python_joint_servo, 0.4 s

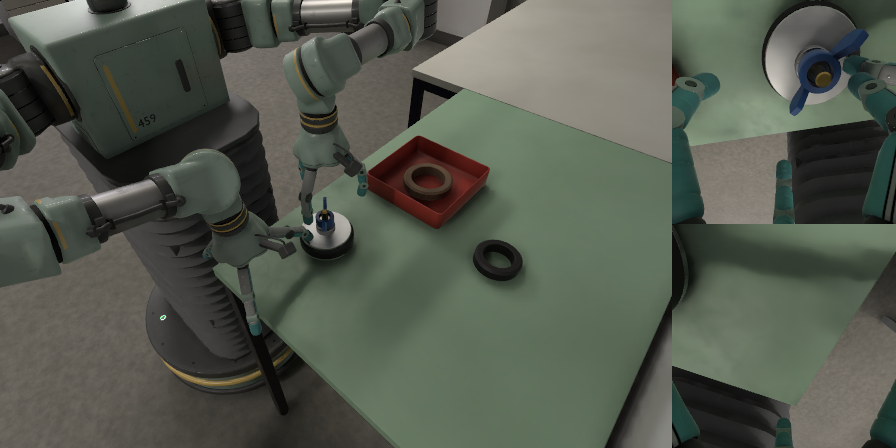R joints 98 27 -107 120 -116 80 -10, 407 -59 12, 4 12 -99, -17 -98 -13, 142, tips 0 -109 127, 95 55 129, -96 55 129. L joints 97 34 -91 123 -119 108 -16, 397 120 82, 1 0 -100, 34 -94 0, 121, tips 0 69 147, 59 -34 147, -59 -34 147. Torso joints 254. Camera 804 -247 582, -49 47 -73, 72 69 -3
right.servo_j([1.718, 0.472, -1.867, 2.100, -2.018, 1.404, -0.173])
right.gripper.move(0.142)
right.move_thumb(0.000, -0.109, 0.127)
right.move_index(0.095, 0.055, 0.129)
right.move_middle(-0.096, 0.055, 0.129)
left.servo_j([1.699, 0.597, -1.591, 2.147, -2.070, 1.890, -0.287])
left.gripper.move(0.121)
left.move_thumb(0.000, 0.069, 0.147)
left.move_index(0.059, -0.034, 0.147)
left.move_middle(-0.059, -0.034, 0.147)
torso.move(0.254)

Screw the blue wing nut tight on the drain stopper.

right.servo_j([1.724, 0.411, -1.909, 2.057, -2.008, 1.458, -0.183])
right.move_thumb(0.000, -0.099, 0.134)
right.move_index(0.096, 0.055, 0.128)
right.move_middle(-0.096, 0.055, 0.128)
left.servo_j([1.716, 0.752, -1.613, 2.209, -2.062, 1.886, -0.377])
left.move_thumb(0.000, 0.068, 0.147)
left.move_index(0.060, -0.035, 0.147)
left.move_middle(-0.060, -0.034, 0.147)
